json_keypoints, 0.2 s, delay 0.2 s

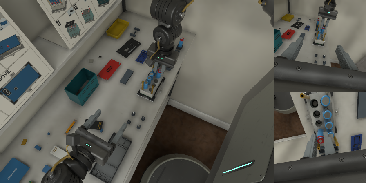R 420 -257 941, 0 1 -100, 99 13 0, 17. L 420 60 1037, 9 -97 -20, -100 -10 0, 82. Base. Camera 239 205 1585, 27 -43 -86, -83 -56 2
{"right": {"points": [420.0, -258.2, 1061.2, 401.9, -259.8, 941.1, 438.7, -255.1, 941.2]}, "left": {"points": [409.0, 177.0, 1061.1, 369.6, 55.0, 1037.0, 471.0, 64.9, 1036.7]}, "base": [0.0, 0.0, 0.000]}

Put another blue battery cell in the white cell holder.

{"right": {"points": [419.2, -257.7, 1061.3, 394.2, -260.2, 941.2, 444.9, -253.7, 941.4]}, "left": {"points": [408.9, 176.9, 1061.1, 369.5, 55.0, 1037.0, 470.9, 64.9, 1036.8]}, "base": [-0.1, 0.0, 0.000]}
